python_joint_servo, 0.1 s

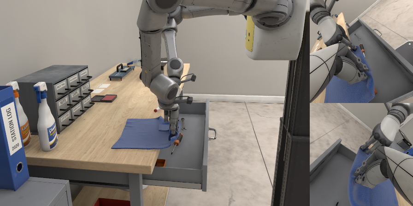R joints 87 23 -129 104 -14 -13 100, 428 94 212, 0 0 -100, 6 100 0, 0, tips 16 38 135, 27 50 134, 5 50 133, -11 46 60. L joints 91 54 -137 110 -152 -10 -142, 418 216 212, 0 0 -100, -2 100 0, 0, tips 17 -39 135, 29 -52 135, 6 -54 136, -12 -46 60. Torso joints 925. Camera 281 1288 688, 18 -93 -32, -98 -18 -3
right.servo_j([1.519, 0.396, -2.245, 1.807, -0.237, -0.234, 1.745])
right.gripper.move(0.000)
right.move_thumb(0.016, 0.038, 0.135)
right.move_index(0.027, 0.050, 0.134)
right.move_middle(0.005, 0.050, 0.133)
right.move_ring(-0.011, 0.046, 0.060)
left.servo_j([1.589, 0.937, -2.393, 1.923, -2.652, -0.168, -2.478])
left.gripper.move(0.000)
left.move_thumb(0.017, -0.039, 0.135)
left.move_index(0.029, -0.052, 0.135)
left.move_middle(0.006, -0.054, 0.136)
left.move_ring(-0.012, -0.046, 0.060)
torso.move(0.925)

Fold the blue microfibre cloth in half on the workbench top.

right.servo_j([1.467, 0.374, -2.255, 1.804, -0.253, -0.281, 1.730])
right.move_thumb(0.020, 0.071, 0.121)
right.move_index(0.021, 0.038, 0.129)
right.move_middle(0.006, 0.043, 0.128)
left.servo_j([1.507, 0.947, -2.347, 1.919, -2.663, -0.131, -2.519])
left.move_thumb(0.021, -0.073, 0.121)
left.move_index(0.022, -0.039, 0.129)
left.move_middle(0.005, -0.039, 0.128)
